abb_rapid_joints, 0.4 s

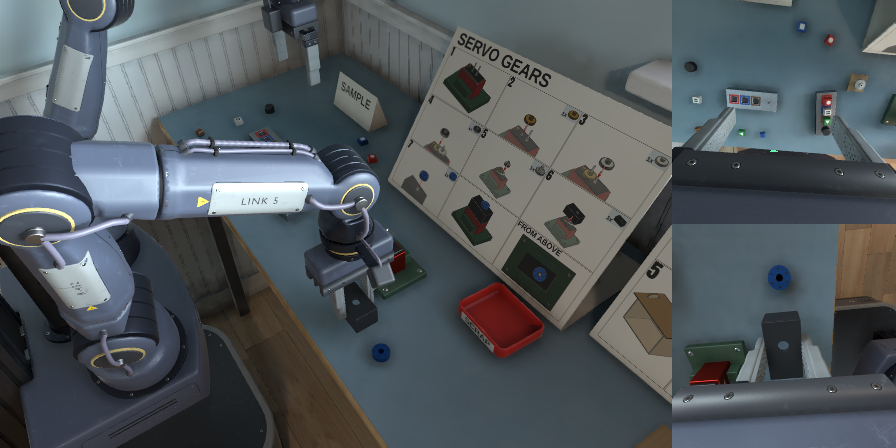R joints 15 2 1 107 -21 68 -96, 361 -354 48, 0 0 -100, -100 1 0, 36. L joints -32 39 -2 48 -16 103 27, 512 47 208, 0 0 -100, 0 -100 0, 110. Torso joints 285. Base. Camera 128 -775 662, 33 64 -69, 85 -53 -8
T_ROB_R: MoveAbsJ [15.2,2.4,1.2,106.6,-21.5,67.6,-95.6], vmax, fine, tool0;
T_ROB_R: g_MoveTo 36.1;
T_ROB_L: MoveAbsJ [-31.7,38.8,-2.5,47.8,-16.2,103.1,27.3], vmax, fine, tool0;
T_ROB_L: g_MoveTo 110.0;
Set_torso [284.7];
Set_base [0.0,0.0,0.0];

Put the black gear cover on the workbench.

T_ROB_R: MoveAbsJ [15.7,3.5,0.7,108.4,-21.9,64.4,-95.4], vmax, fine, tool0;
T_ROB_R: g_MoveTo 27.6;
